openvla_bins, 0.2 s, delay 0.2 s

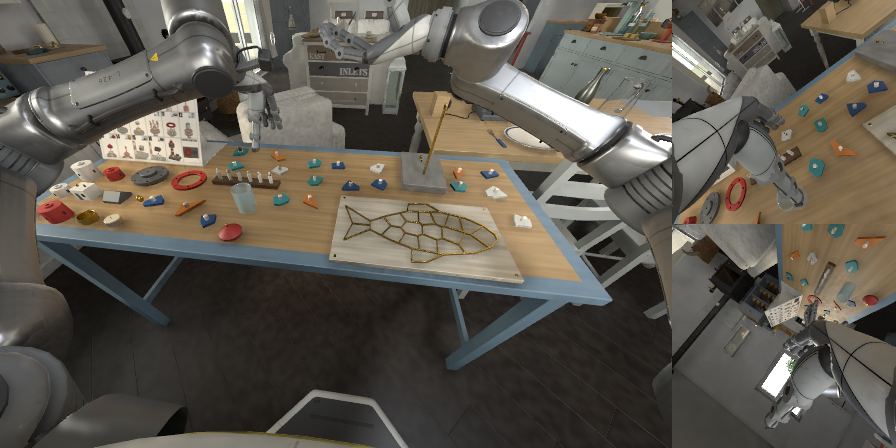R 25 -381 373, -70 -67 -25, -59 35 73, 104, tips 9 -10 133, 25 112 135, 6 113 135, -11 113 131. L -161 -212 528, 0 70 71, -13 71 -70, 104, tips 9 10 133, 25 -112 135, 7 -113 135, -11 -113 131. Base. Head 7 45. Camera 442, 0 -70 -71

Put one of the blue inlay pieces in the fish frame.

143 98 135 81 109 183 255 128 128 128 128 128 128 128 128 128 128 128 128 128 128 128 128 128 128 255 128 128 128 128 128 128 128 128 128 128 128 128 128 128 128 128 128
